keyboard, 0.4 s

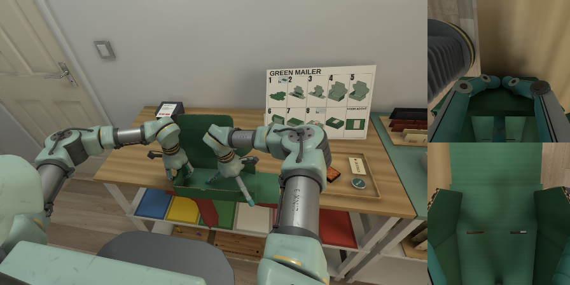R 20 691 492, 24 97 -6, -63 11 -77, 142, tips 0 -108 127, 105 61 118, -105 61 117. L -205 673 533, 0 100 0, -35 0 94, 11, tips 0 15 145, 10 0 142, -14 -6 143. Base. Camera 1506, -8 69 72, 99 11 0

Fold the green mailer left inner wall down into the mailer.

R> x1 L> d3 r50 s1 z30 thumb 0 19 1 index 17 -13 3 middle -16 -10 2
